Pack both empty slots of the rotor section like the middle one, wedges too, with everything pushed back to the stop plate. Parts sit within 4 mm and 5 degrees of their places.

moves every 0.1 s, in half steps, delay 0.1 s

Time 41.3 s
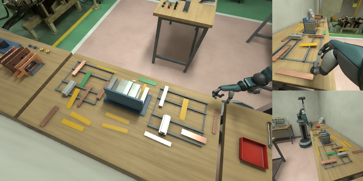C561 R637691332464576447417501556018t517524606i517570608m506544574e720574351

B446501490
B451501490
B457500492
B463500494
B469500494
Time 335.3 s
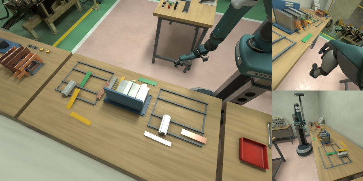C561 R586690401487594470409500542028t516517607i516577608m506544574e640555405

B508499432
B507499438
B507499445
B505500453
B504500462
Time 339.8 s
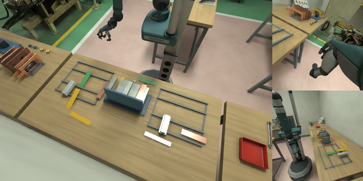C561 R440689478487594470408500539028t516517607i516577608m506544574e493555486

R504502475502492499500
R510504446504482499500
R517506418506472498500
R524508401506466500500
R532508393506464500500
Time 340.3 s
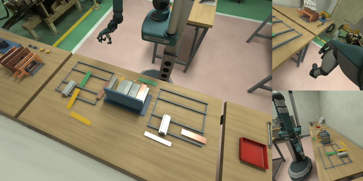C561 R443690466492595471403500525028t516517607i516577608m506544574e493555481

R538508391506462500500
R542508391506462500500
R549508393506462500500
R556508395504462501500
R561508398504462501500
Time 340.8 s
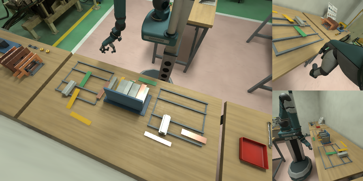C561 R453693440501597476400499492028t516517607i516577608m506544574e495556466

R567508402504462501500
R570508407504462501500
R575508410505462503500
R579508413505462503500
R585508419505462503500
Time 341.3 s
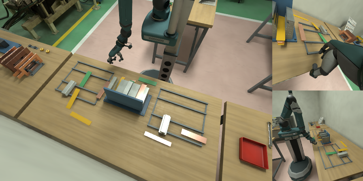C561 R470695418506598483408499460028t516517607i516577608m506544574e502557452

R589508424505460503500
R592508429505462503500
R594508433505462503500
R599510438505462503500
R602510445505462503500
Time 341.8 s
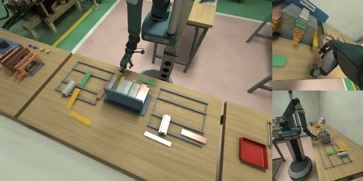C561 R491697401508599491427500431028t516517607i516577608m506544574e512558440

R604510451503462503500
R604510457503462503500
R601516462503464503500
R591522470503468503500
R567524480501476502500
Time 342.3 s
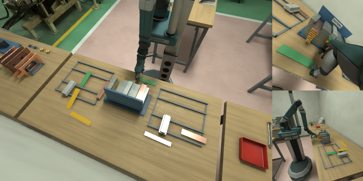C561 R515701391507600497453501412028t516517607i516577608m506544574e525560430

R540520489500486500500
R522514495500494500500
R510506499
hold
hold
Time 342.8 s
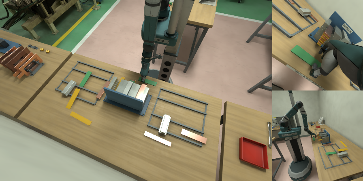C561 R523705389506600498461501408028t516517607i516577608m506544574e529564424

hold
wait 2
R498526501
R494548500
R494550500
R496536499498500501500
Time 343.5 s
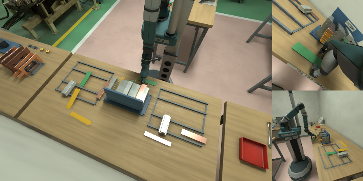C561 R522711389506600499461501408028t516517607i516577608m506544574e528569421

R498518501
R501506502
hold
hold
Rt501505500i501495501
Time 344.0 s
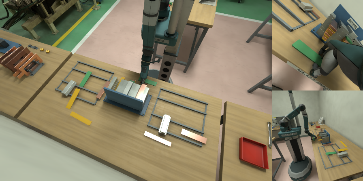C561 R522714388506600498461500408027t516518606i516577607m506544574e527573418

hold
hold
Ri500495500
hold
Rt500498500i500495500
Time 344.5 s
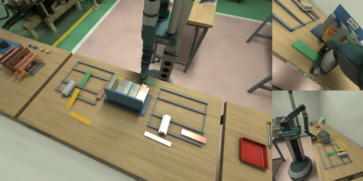C561 R522714388506600497461500408020t517522606i517571607m506544574e527573418

Ri500500501
Rt499500500i500498500m500500499
Rt500503499i500497499m500500497
Rt500503500
R501494502t501505499i501495499m500500497
R500478500t500504500m500500497
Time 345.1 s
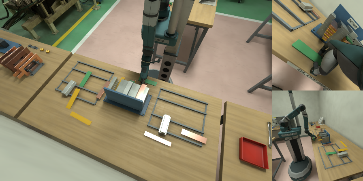C561 R522714389506600498461500408019t517523605i517569607m507544572e527573418

R500450500m500500497
R500422500
R496406499500502500500m500500497
R488400496499506498500
R475400489497510497500
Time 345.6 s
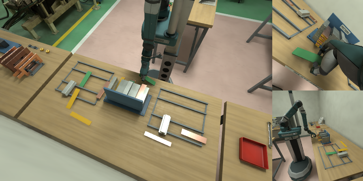C561 R522700388506600498461500408018t517523607i517569607m507544568e530560428

R458404482494516496500t500504498m500500497
R444412478494522494500
R436420477492526494500
R425428476491528492500m500501498
R415438478489530493500
